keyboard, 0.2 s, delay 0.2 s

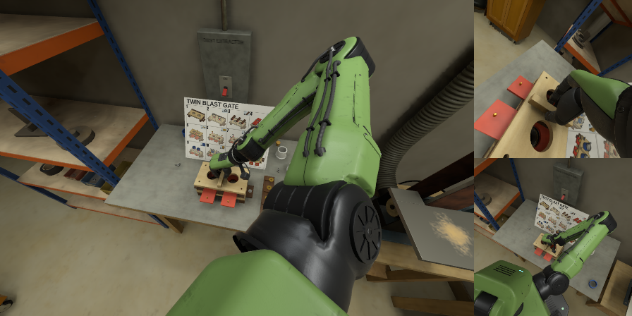R -65 555 351, -1 100 9, -98 -3 20, 12, tips 15 30 125, 21 56 126, 3 57 126, -13 58 121. Base. Head -49 52. Camera 671, 0 78 62, 100 0 0

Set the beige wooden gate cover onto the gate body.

> f1 x12
